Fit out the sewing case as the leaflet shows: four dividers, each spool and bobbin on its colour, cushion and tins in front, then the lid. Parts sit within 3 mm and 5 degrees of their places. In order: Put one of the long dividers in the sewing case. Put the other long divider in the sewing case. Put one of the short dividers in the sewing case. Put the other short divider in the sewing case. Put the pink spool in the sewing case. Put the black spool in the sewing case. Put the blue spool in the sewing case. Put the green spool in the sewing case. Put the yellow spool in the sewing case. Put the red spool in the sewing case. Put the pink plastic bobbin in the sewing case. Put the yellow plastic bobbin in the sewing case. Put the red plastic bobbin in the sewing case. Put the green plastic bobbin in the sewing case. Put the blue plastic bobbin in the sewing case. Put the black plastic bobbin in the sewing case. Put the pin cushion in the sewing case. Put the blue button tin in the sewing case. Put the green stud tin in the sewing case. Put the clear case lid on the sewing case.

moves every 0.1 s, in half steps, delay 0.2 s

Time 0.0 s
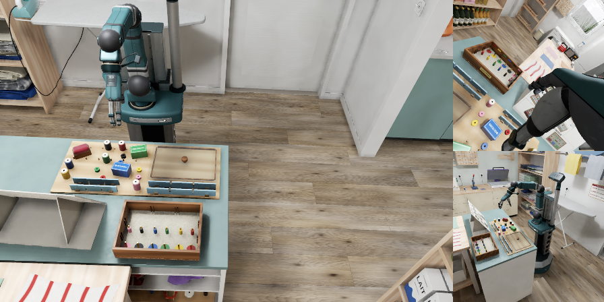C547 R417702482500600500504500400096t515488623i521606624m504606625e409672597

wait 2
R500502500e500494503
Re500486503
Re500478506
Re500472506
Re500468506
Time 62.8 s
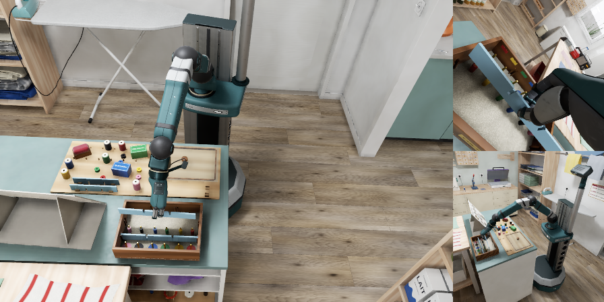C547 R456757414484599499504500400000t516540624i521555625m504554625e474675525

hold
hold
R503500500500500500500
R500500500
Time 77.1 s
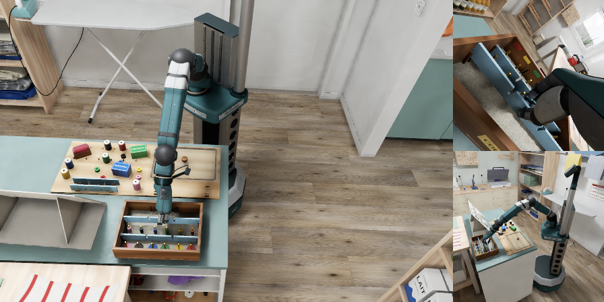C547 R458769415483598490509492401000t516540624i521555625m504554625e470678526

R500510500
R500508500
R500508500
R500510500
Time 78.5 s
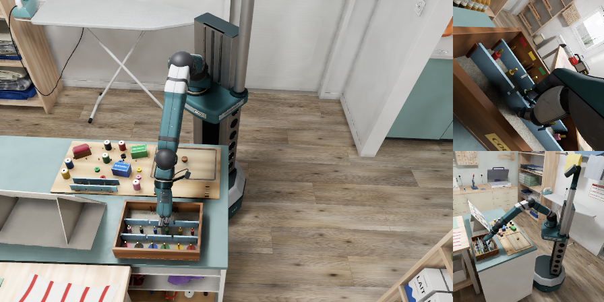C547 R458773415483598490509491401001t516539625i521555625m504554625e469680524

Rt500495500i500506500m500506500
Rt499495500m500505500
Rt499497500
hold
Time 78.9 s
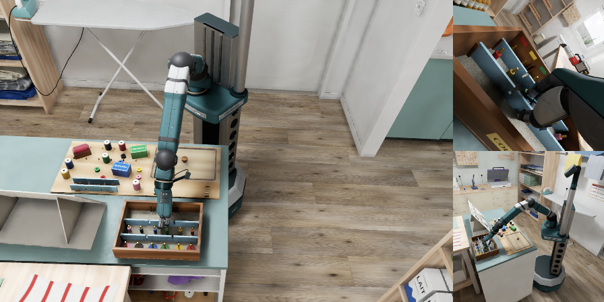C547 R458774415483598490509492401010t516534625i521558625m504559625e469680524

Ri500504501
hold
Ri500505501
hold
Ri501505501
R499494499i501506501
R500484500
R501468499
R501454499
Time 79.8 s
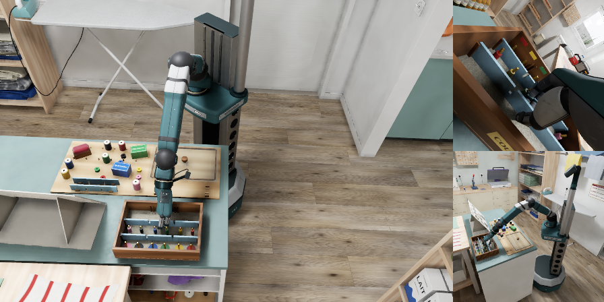C547 R458773415483598490509492401013t515532625i521560625m504561625e469679525

R500442497
R501436499i500497500
R517440503500498500500
R541458510500494500500
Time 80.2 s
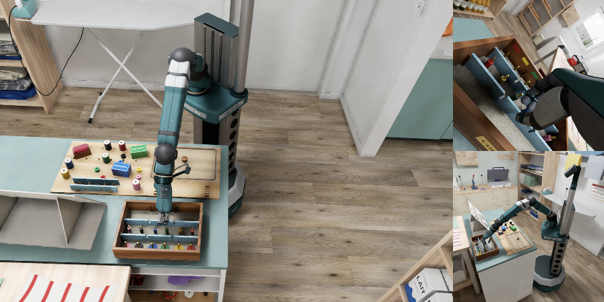C547 R458764415483598490509491401015t515532625i522565626m504561625e470675528

R565476515501492499500
R580490519503490497500
R593500520503488497500
R605502520500486497500
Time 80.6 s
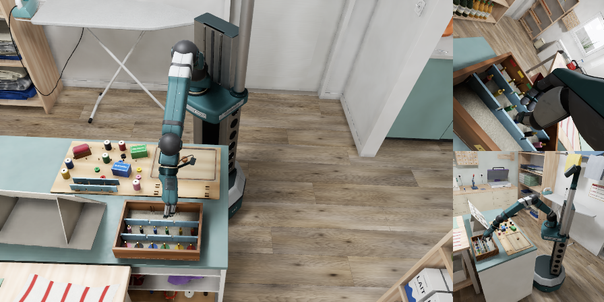C547 R468756417485598490513492401014t515532625i522561626m504561625e474670532

R613500521501486496500
R614496522503486497500
R613494526503484497500
R613496532503484497500
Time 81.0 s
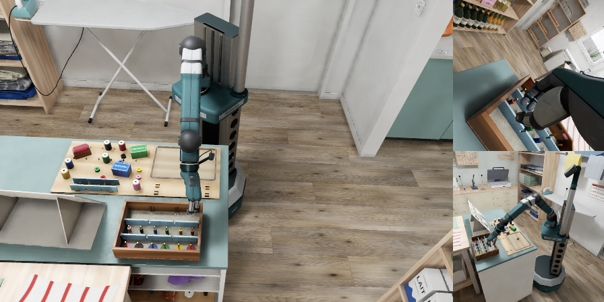C547 R489756421488599489523492403014t515532625i522561626m504561625e482668534

R614498536503484497500
R616498537503486494500
R611500539504486496500
R606502542503484497500
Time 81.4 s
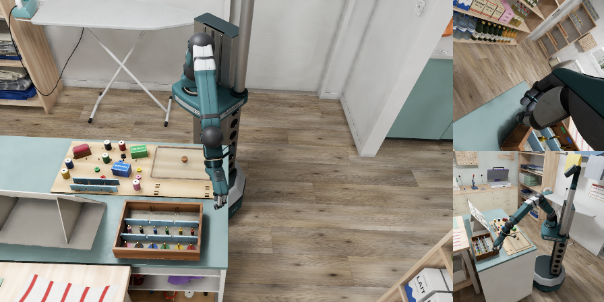C547 R512755428490599490534494406014t515532625i522561626m504561625e489666538

R602502546503484497500
R600502553503486497500
R600500559503486497500
R600500561503484497500
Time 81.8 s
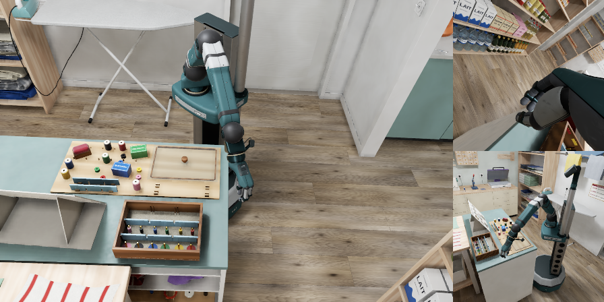C547 R533756437493599491543495410014t515532625i522561626m504561625e496664541

R600500564503484497500
R597498567504484499500
R594498570504484499500
R593500571504484499500
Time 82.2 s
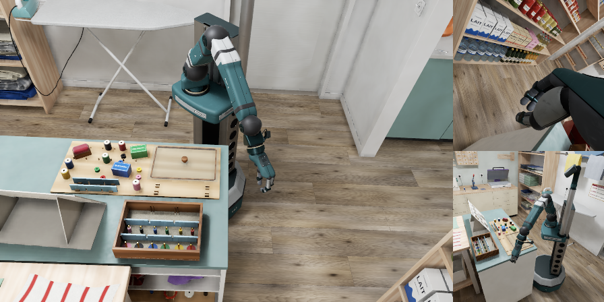C547 R553756449496600492553495415014t515532625i522561626m504561625e502663546

R590502574503486497500
R583504578504486499500
R580504584504484499500
R579504585504484499500
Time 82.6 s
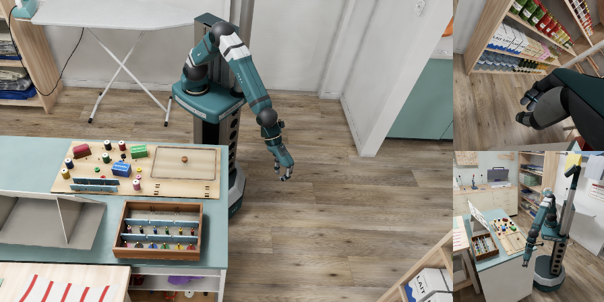C547 R571756464498600495562497422014t515532625i522561626m504561625e507661552

R577502587504484499500
R574498587504484499500
R567494580504486499500
R559496571504488499500
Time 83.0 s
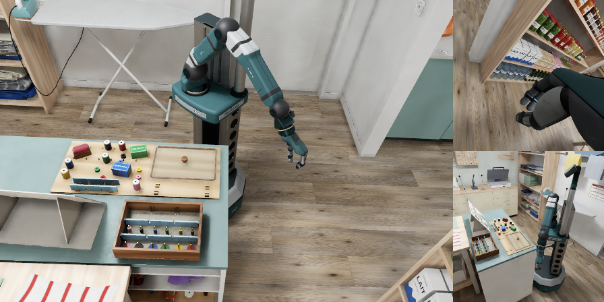C547 R587756482499600497571499430014t515532625i522561626m504561625e512660557

R551498560501490499500
R541500550501492499500
R529500538503494500500
R520500526503496500500
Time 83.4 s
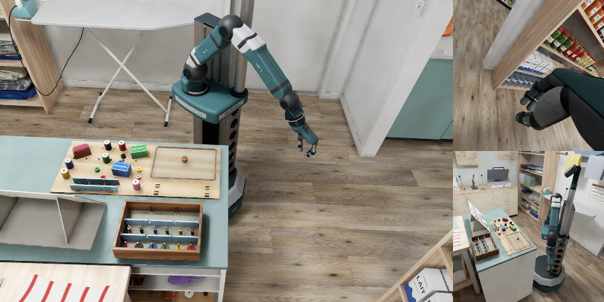C547 R598756495500600499577499436014t515532625i522561626m504561625e515660561

R513498513
R506498506
hold
hold
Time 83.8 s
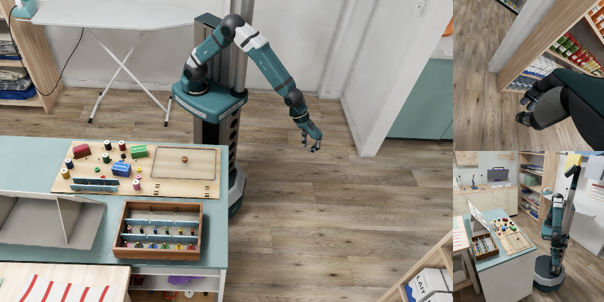C547 R601756499500600500578500438014t515532625i522561626m504561625e516660562

hold
R500500500 B496500500
B484500500
B472500500
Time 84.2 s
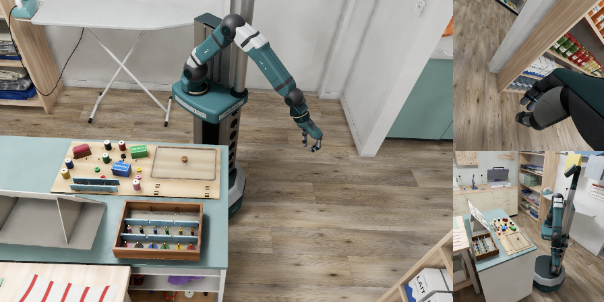C547 R602756500500600500578500438014t515532625i522561626m504561625e516660563

B468500500
B477500500
B490500498
B499500491
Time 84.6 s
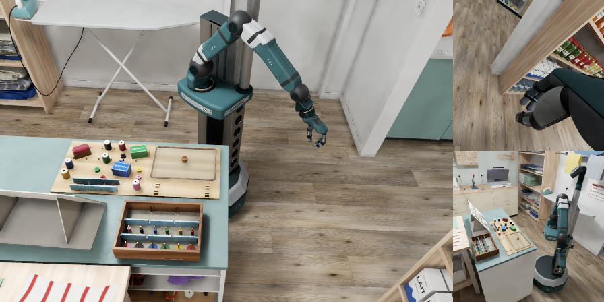C547 R609756509500600500578500438014t515532625i522561626m504561625e524660571

B501500481
B501500469
R500500500 B500500459
R497500497 B500500449
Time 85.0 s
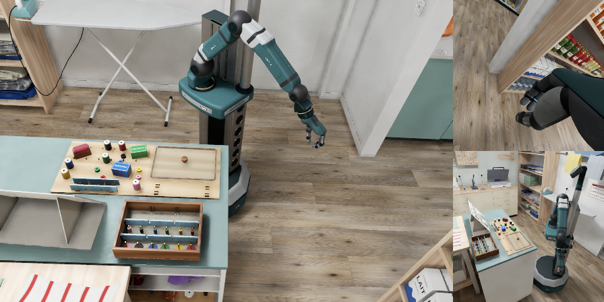C547 R604756503500600500575500434014t515532625i522561626m504561625e522660570

B500500440
B500500432
R497498500 B500500426
B500500422
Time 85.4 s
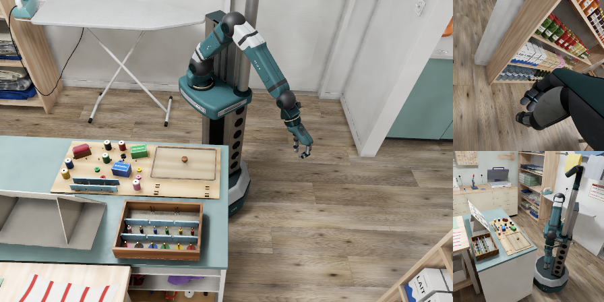C547 R584756486500600500563500422014t515532625i522561626m504561625e514660566

B500500419
B500500417
B500500417
B500500418
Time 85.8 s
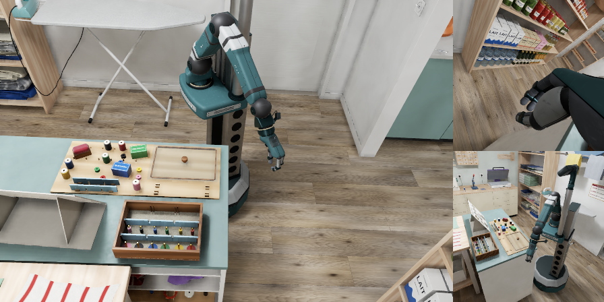C547 R552756469500600500543500410014t515532625i522561626m504561625e503660563

B500500421
B500500426
B500500432
B500500440
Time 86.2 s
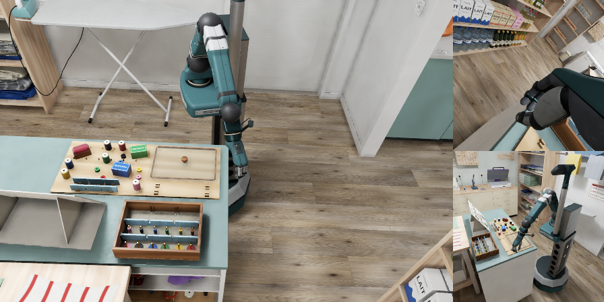C547 R518756460500600500522500402014t515532625i522561626m504561625e491660562

R500500500 B500500448
B500500458
B500500468
R501500501 B500500479
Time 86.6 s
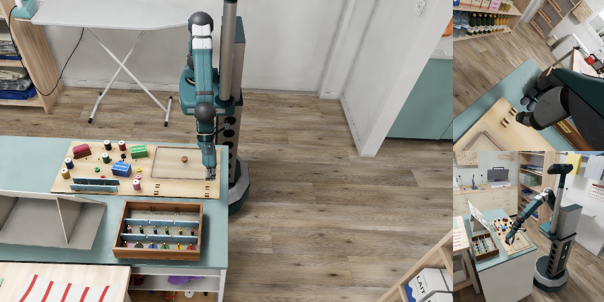C547 R494756458500600500506500400014t515532625i522561626m504561625e483660564

B500500490
R503500500 B504500497
B512500500
B522500501
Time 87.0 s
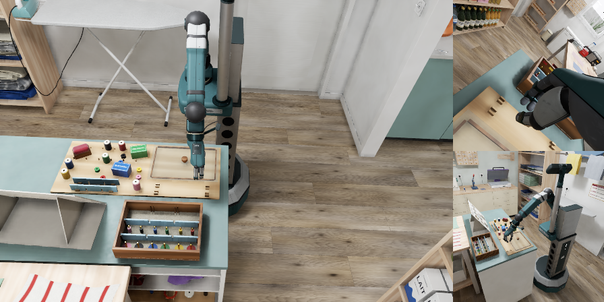C547 R488756458500600500502500400014t515532625i522561626m504561625e481660564

B532500501
B541500501
B549500501
B557500501
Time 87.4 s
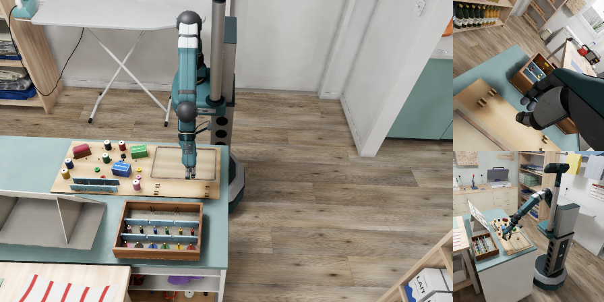C547 R476756459500600500503500400014t515532625i522561626m504561625e469660564

B563500501
B567500501
B570500501
B572500501
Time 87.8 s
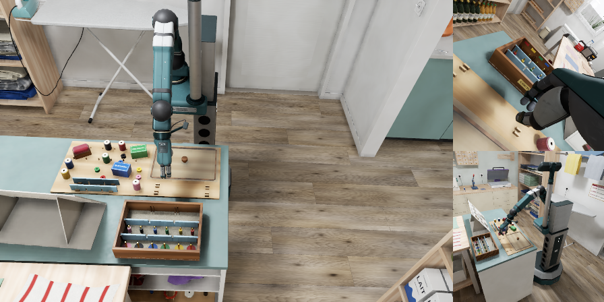C547 R451756459500600500503500400014t515532625i522561626m504561625e444660565

B572500501
B571500501
B568500501
B563500501
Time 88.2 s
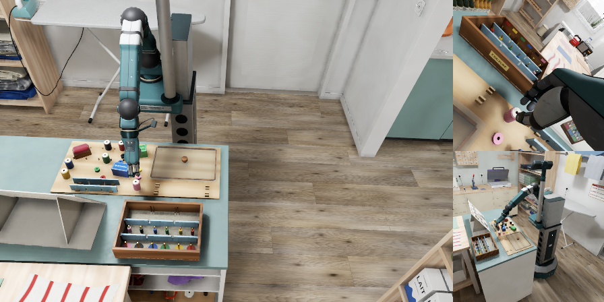C547 R422756460500600500503500400014t515532625i522561626m504561625e414660565

B557500501
B551500501
B543500500
B533500500
